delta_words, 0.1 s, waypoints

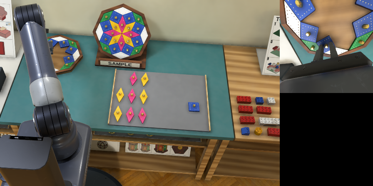R -433 1262 1163, 0 100 0, 99 0 11, 22. Base. Camera 1296, 3 79 61, 100 -4 0

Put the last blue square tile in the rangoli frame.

R right 1 up 13 tipaway 0 B500500500
